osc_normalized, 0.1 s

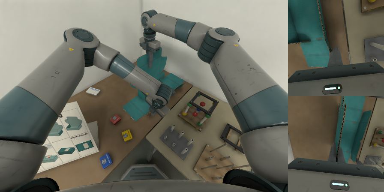R 746 -63 213, -3 -4 -100, -75 -65 4, 2. L 469 -76 42, 21 5 -98, -73 -65 -19, 0. Base. Head -2 50. Camera 132 -3 625, 64 -2 -77, -4 -100 0

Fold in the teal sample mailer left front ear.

[0.000, 0.000, 0.000, 0.000, 0.000, 0.000, 1.00, 0.032, 0.035, 0.013, 0.000, 0.000, 0.000, 0.39, 0.000, 0.000, 0.000, 0.000, 0.000]
